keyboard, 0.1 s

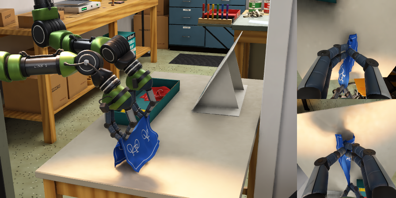R -86 515 1129, 10 99 -3, -94 10 33, 0, tips 0 -10 145, 12 4 146, -12 2 147. L -26 516 1305, 9 100 -3, 94 -10 -33, 0, tips 0 9 145, 12 -4 146, -12 -3 147. Base. Camera 621, 0 34 94, 100 1 0

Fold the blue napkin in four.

R> a8 f2 w3 L> a8 f1 w3 l1
